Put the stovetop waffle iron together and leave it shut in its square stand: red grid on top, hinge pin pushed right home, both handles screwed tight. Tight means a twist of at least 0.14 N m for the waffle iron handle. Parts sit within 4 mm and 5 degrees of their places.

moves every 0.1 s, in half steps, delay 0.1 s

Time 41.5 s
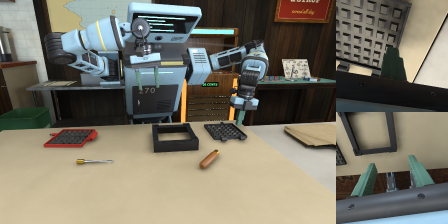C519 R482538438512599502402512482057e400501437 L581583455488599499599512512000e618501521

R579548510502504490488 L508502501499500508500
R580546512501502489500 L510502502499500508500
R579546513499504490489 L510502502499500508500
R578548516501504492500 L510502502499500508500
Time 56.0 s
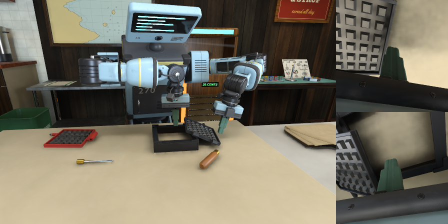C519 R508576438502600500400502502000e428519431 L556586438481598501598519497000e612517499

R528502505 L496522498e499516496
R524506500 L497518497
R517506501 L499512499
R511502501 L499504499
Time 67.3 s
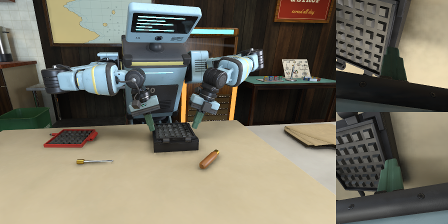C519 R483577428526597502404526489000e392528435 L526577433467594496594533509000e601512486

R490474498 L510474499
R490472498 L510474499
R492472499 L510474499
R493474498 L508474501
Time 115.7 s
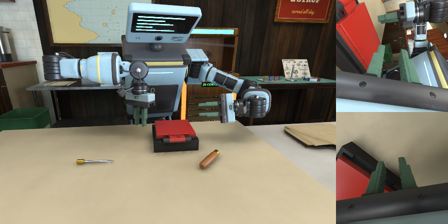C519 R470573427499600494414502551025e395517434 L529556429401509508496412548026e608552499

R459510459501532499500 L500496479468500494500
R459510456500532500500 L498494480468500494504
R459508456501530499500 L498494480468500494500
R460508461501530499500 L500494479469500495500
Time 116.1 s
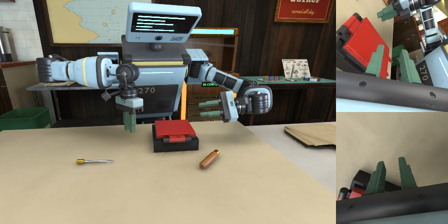C519 R461575418498600495429502571025e387519437 L529555425401515505493427568030e606551496

R460506461501532499500 L498494480469502495500
R460504458501532499500e480496510 L498496480468502494500
R457504458501530499500 L498496480468500494500
R454504460501530499500 L498494480466500495503
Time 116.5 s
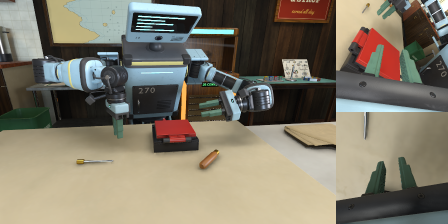C519 R452576409499600497448502586025e382520439 L529554420402520502491446584030e604551493

R456508462501532499500 L498494480466500495500
R459508459501532499500 L498496480469500495504
R461508459501530499500 L501498480469500495500
R463508461500528500500 L501496480469500495500
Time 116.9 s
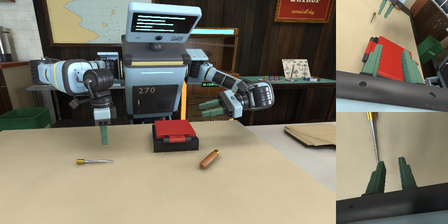C519 R442578400499600499470501596025e377521441 L529553416403524497489470595034e603551491

R467514465500526500500 L498496480469500495500
R472522471500520500500 L498496483472500495500
R481530479500510500500 L499496487478500496500
R488536487 L501498489483500496500
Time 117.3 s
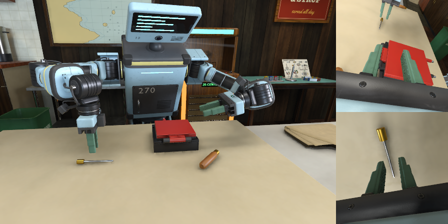C519 R435582393500600500487500599025e376523442 L529552412404526491489492599034e601551490

R493528493 L499498493490500498500
R496516496 L499498496494500500500
hold
R500502500
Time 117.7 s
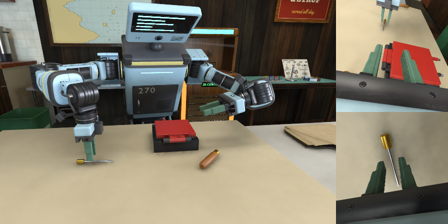C519 R434587391500600500488500599025e376526442 L529551410404527490489499599034e601551489

L500500500500500500500
hold
R500502500
R497508500
R496516501501502499497e500500500
R496520498
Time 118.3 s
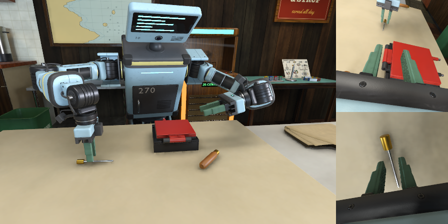C519 R434588391500600500488500599025e376527442 L529551410404527489489499599034e601551489

R497518497
R499514501
hold
R500500500
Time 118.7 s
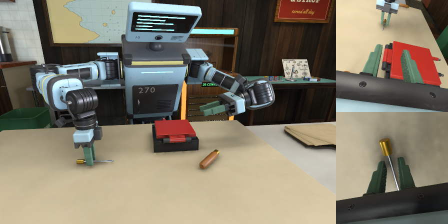C519 R433592391500600500488500599022e376527442 L529552410404527490489499599034e601551489

hold
hold
hold
R500500500500500500479
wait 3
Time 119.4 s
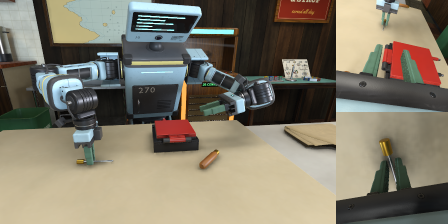C519 R433591391500600500488500599006e376527442 L529551410404527490489499599034e601551489

hold
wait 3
R500492500
R501482501500498500500
R503468500500496500500
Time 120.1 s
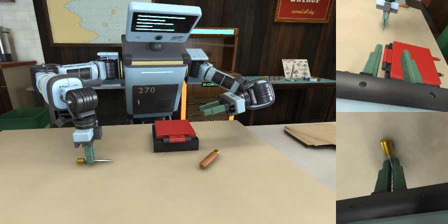C519 R433590391500600500488500599005e376527442 L529552410404527490489499599034e601551489

R506460500500494500500 L499498499
R511458501500488500500 L497500500
R517466504500480500500
R521474506500472500500 L499502501
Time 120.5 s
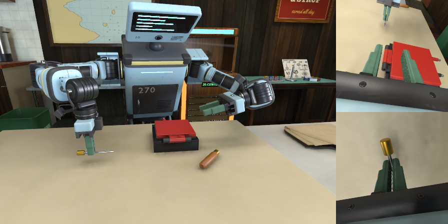C519 R434583391500600500483500598005e376524442 L528551410404527490489499599034e601551489

R522478507500468500500 L497500500
R524482506500466500500e515484492
R524484506500466500500e515486492 L497502500
R525484504500466500500 L497502500e503496500
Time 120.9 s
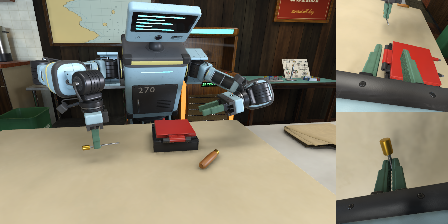C519 R440578392500600500457500590005e379522440 L528552410404527489489499599034e600551489

R525484504500466500500 L497500500
R524482503500466500500 L497500500
R522484504500466500500 L496502501
R524482506500466500500 L496502501
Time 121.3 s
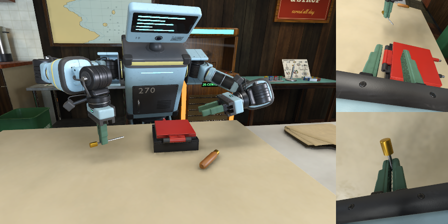C519 R445574393500600500437500578005e382520439 L527552410404527490489499599034e601551489

R524482506500466500500 L497502500
R524482506500466500500 L496500498
R524484506500466500500 L496500498
R525484504500466500500 L496500498
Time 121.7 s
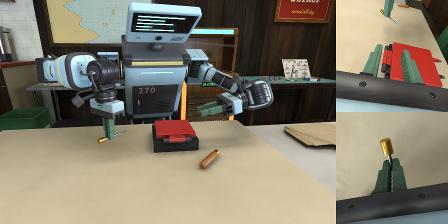C519 R451570395500600500417500556005e386519437 L526552410404527490489499599034e600551489

R525484504500466500500e520490493
R525484504500464500500e519488494 L497502500
R525482504500464500500e517490495
R525480504500466500500e517492495 L497500500
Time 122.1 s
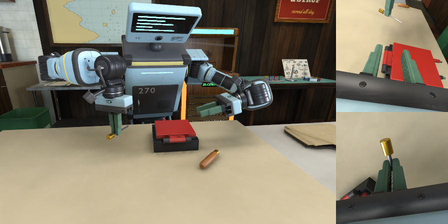C519 R456567396500600500405500531005e390517436 L526552410404527489489499599034e600551488

R524482503500466500500e517488495
R522484504500466500500e517492495 L497500500
R522482504500466500500e517492495
R522484504500466500500 L497500500
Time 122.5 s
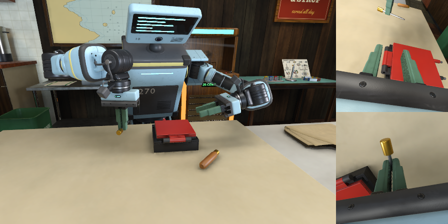C519 R461563397500600500400500505005e394515435 L525552410404527490489499599034e600552488

R525488507500466500500 L497502500
R528494507500466500500 L497502500
R529494509500466500500 L497500500499500501500
R529496509501466501500
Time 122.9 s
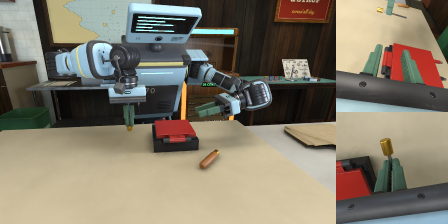C519 R466560398500600500402500482005e399514434 L524552410404527490489499599034e600551488

R529498509501466501500 L499500499
R528498507501466501500 L499500499
R529498506500466500500 L497502500
R531498508500466500500 L497502500
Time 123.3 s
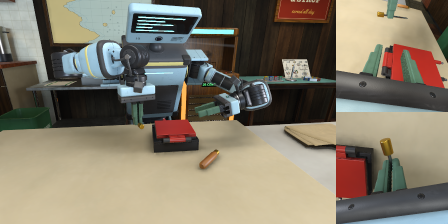C519 R474560400499600501411499454005e405515432 L524552409404526489489500599034e600552488

R531500508501464501500e526490499
R531498508501464501500e528492499 L499500499
R531496505499466501500 L497502497
R531500505499466501500 L496504498
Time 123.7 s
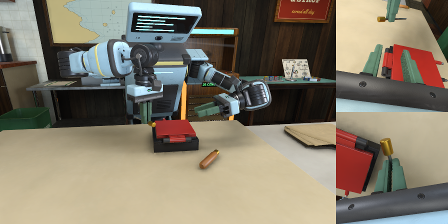C519 R481559402498600501427499431005e411514432 L524553409404526489489500599034e599551488

R532498506501466501500
R531498508501466501500
R529496509500466500500 L497500500
R529496506500466500500 L496500501
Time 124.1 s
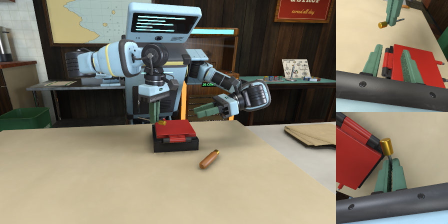C519 R487559403496600501448499415005e418514431 L523553409404526489489500599034e599552487

R529496506501466501500
R529496506501466501500 L499500501
R531498508500466500500e531490502 L497500500
R531498508500466500500
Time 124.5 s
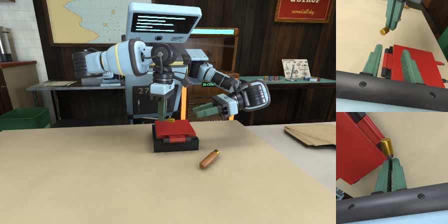C519 R493558404496600501469499405005e424514432 L522553409404526489489500599034e599552487

R531494508501466501500 L497502500
R529494509501468501500 L497502500
R526498509500472500500 L497500500
R521498506500476500500
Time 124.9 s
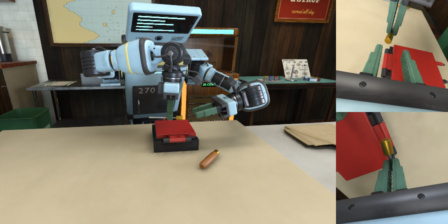C519 R501557406495600500498500400005e431513433 L522553409404526489489500599034e599552487

R515498502500482500500
R511498501500488500500
R507498499500492500500 L500502500
hold
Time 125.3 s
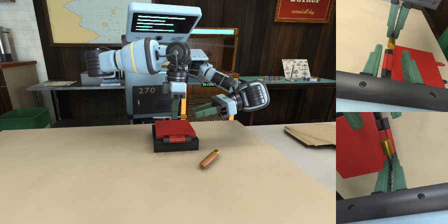C519 R504557407495600500511500401005e435513433 L522553409404526489489500599034e599552487

R500500500
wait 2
L497500500
L496500501
L492502499
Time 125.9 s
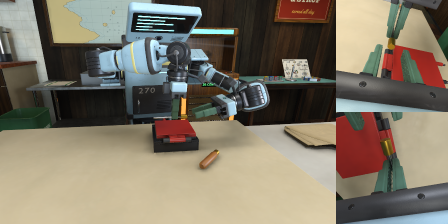C519 R504557407495600499511500401005e435513433 L521553409404526489489500599034e598552487

L487504498
L480506499
L477506499500498500497
L476506497
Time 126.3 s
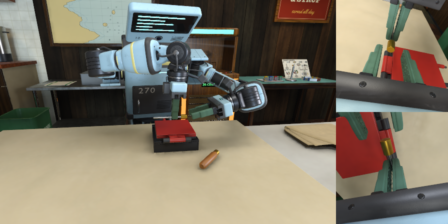C519 R504557407495600499511500401005e435513433 L518554409404526489489500599034e597553486

L476504497499500499497
L479504497
L483504496500500500500
L490502498
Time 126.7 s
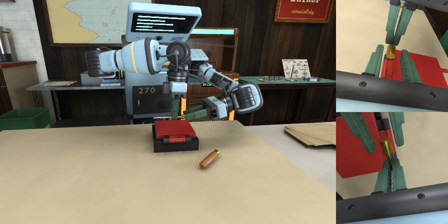C519 R504557407495600499511500401005e435513433 L513555408404526489488500599030e595553485

L494500500
L497500500
hold
hold
L500500500500500500469
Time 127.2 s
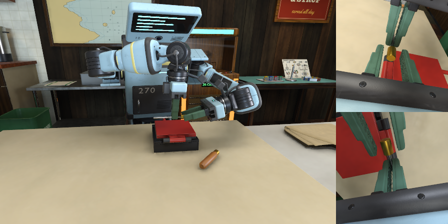C519 R504557407495600499511500401005e435513433 L512556408404526489488500599030e595554484

hold
hold
hold
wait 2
R500500500500500500520
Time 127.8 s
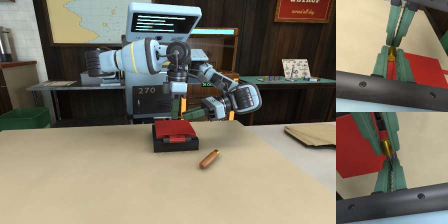C519 R504557407495600500511500401005e435513433 L512556408404526489488500599014e595554484

hold
hold
hold
hold
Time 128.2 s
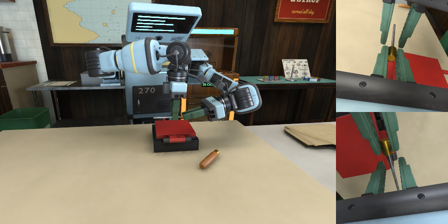C519 R504557407495600500511500401025e435513433 L512556408404526489488500599014e595554484

hold
R500494500 L503500500
R497490500 L504500499
R494486500500504500500 L508502501
R493488498500510500497 L511506501
R493496498500516500500 L517508501
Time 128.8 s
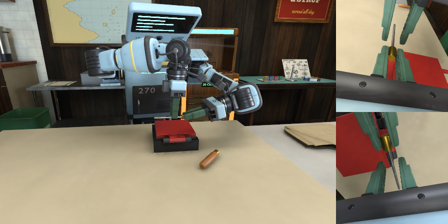C519 R503555407495600500510500401025e435512434 L513556408404526489488500599014e595554484

R492506499500522500500 L520510501
R490512498499528499500 L524510503
R490514498499532499500 L525512504501500501500
R492514499500532500500e487500498 L527512503
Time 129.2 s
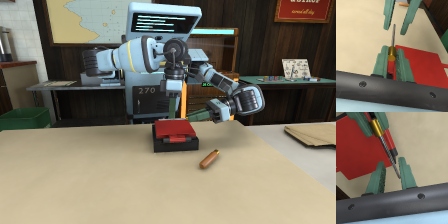C519 R502556407495600500493500400025e433513433 L517558408404526489488500599014e596554486

R492512499500532500495 L527514503
R490510501499532499500 L527514503499500501500
R490512501499530499500 L524512503
R490514498500530500500 L524514503
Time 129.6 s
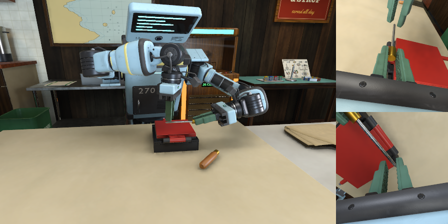C519 R500558406496600501469499405016e430513432 L523561409404526489488500599014e598556489

R492514499500532500496 L525514502
R492514499499532499500 L528514502
R492516499499530499500 L528512502
R490514498500530500500 L525514502
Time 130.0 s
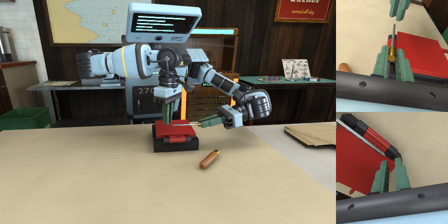C519 R498561406496600501449499414012e427515432 L528564410404525489488500599014e599557491

R490512498500532500497e489500499 L525514502
R490514498499532499500 L527514503
R489514499499532499500 L527514503
R489516499500532500500 L524516503
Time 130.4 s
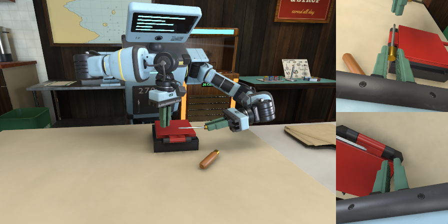C519 R495565406497600501428499431009e424516431 L535567410404525489488500599014e600558492

R490514498500530500500 L525514504
R492514499499530499500 L525514504
R490514501499532499503 L524514503
R490514501500532500503 L524514503
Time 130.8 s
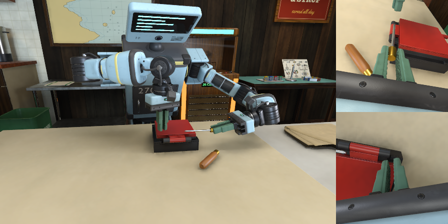C519 R493568406498600501413499450009e422518431 L540570411404525489488500599014e601558494

R492514499500530500488e487500501 L524514503
R492514499499530499500 L524514503e504496502
R490512498499530499500 L524514503e504496502
R490514498499528499500 L518514503
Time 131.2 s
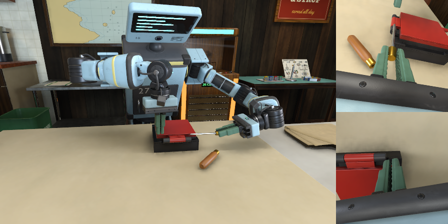C519 R491571406499600501404499472000e419519431 L546574412404525489488500599014e602559495

R493520498500522500500 L510518502
R499530499500512500500 L503516500
R503538500 L497514500
R504532502 L496508498
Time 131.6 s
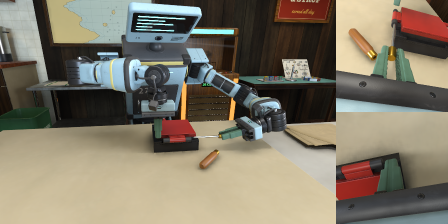C519 R490576405500600500401500488000e417521431 L548577412404525489488500599014e602559495

R503518500 L497504500
R501508499 L500502500
hold
L500500500
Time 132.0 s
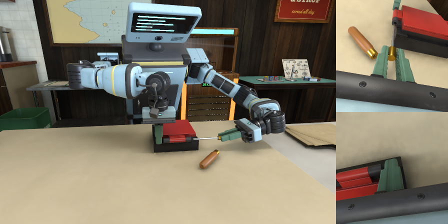C519 R490581405500600500401500489000e418524431 L548579412404525489488500599014e601560495

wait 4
L497500500
L496500501
L493498501
R503502500 L492498499
L492500499
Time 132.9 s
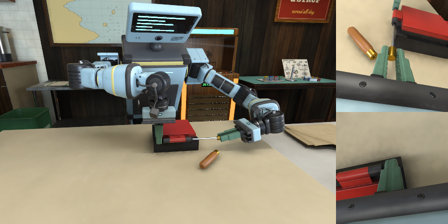C519 R490581405500600500401500488000e418524431 L547578412404525489488500599014e601560495

R503502500 L490502498
R503500500 L490502498
R503500500 L490500498
R503500500 L490498498
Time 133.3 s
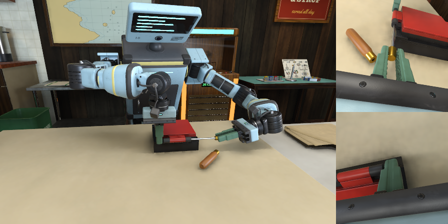C519 R491581405499600500401499488000e418524431 L545579412404525489488500599014e601561495

L489498499
R501500501 L489500499
R503500500 L489500499
R503500500 L489500499
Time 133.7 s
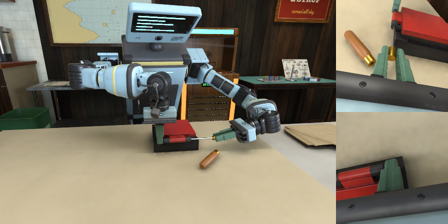C519 R491581405500600500401500488000e419524431 L542578412404525489488500599014e601561495

L492500499
R501500501 L492500499
L489498499
R500500500 L489498499
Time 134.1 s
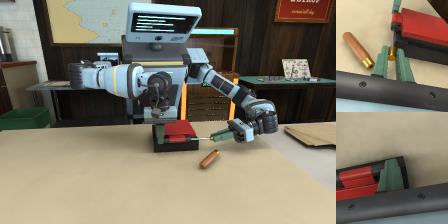C519 R492581405500600500401500488000e419524431 L540578411404525489488500599014e600561494

R499500499 L492500499
L492500499
L492500499
R500500500 L493500498
